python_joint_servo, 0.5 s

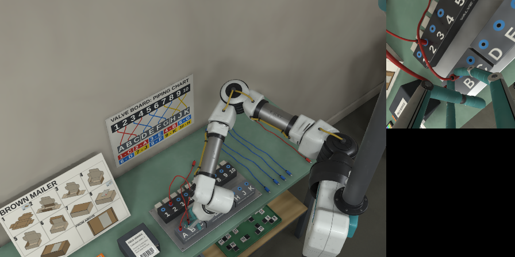R joints 96 25 -114 117 -125 80 129, 483 -62 84, 46 -13 -88, -77 44 -47, 39, tips 0 53 154, 10 7 201, -10 6 201. Torso joints 400. Base. Camera 153 752 1565, 23 -63 -74, -95 -32 -2
arm.servo_j([1.667, 0.433, -1.995, 2.043, -2.173, 1.390, 2.245])
arm.gripper.move(0.039)
arm.move_thumb(0.000, 0.053, 0.154)
arm.move_index(0.010, 0.007, 0.201)
arm.move_middle(-0.010, 0.006, 0.201)
torso.move(0.400)
base.move(0.000, 0.000, 0.000)

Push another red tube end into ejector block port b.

arm.servo_j([1.655, 0.430, -2.000, 2.036, -2.186, 1.385, 2.248])
arm.gripper.move(0.024)
arm.move_thumb(0.000, 0.053, 0.155)
arm.move_index(-0.003, 0.006, 0.197)
arm.move_middle(0.003, 0.005, 0.197)
